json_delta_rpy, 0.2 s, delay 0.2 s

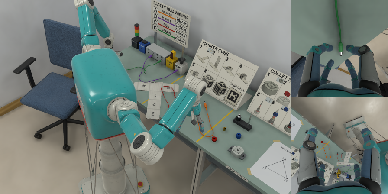R 264 -438 414, 5 13 -99, -42 90 10, 126, tips 0 -73 123, 72 0 123, 0 72 123, -72 0 123. L 163 528 56, -9 5 -99, 30 -95 -7, 46, tips 0 30 123, 30 0 123, 0 -30 123, -30 0 123. Base. Camera -242 -1235 1403, 27 68 -68, 93 -36 0

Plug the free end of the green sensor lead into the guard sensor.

{"left": {"position": {"x": -1.3, "y": -1.2, "z": -19.4}, "rotation": {"roll": 0.2, "pitch": 0.2, "yaw": 0.3}, "grip": 0.25, "thumb": {"thumb_x": 0.0, "thumb_y": -4.0, "thumb_z": 0.0}, "index": {"index_x": -3.5, "index_y": 0.0, "index_z": 0.0}, "middle": {"middle_x": 0.0, "middle_y": 2.8, "middle_z": 0.0}, "ring": {"ring_x": 3.5, "ring_y": 0.0, "ring_z": 0.1}}}
